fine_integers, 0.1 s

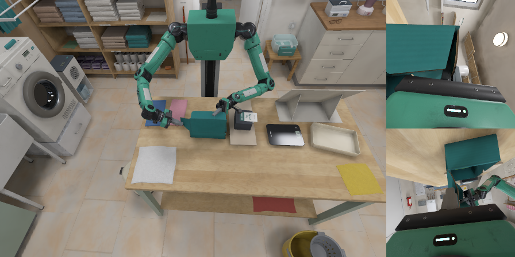R 720 -174 1033, 0 87 -50, -100 0 0, 0. L 701 32 1101, 79 -59 16, -20 0 98, 2. Base. Camera 1433 -1 1988, -58 -8 -81, -7 100 -5
71962,-17351,103349,-15800,15851,9113,0,70107,3201,110127,13462,5740,8622,237,0,0,0

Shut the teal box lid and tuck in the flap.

70501,-16297,103289,-15850,15826,9165,0,70208,3206,110202,13361,5841,8805,0,-3,6,-2
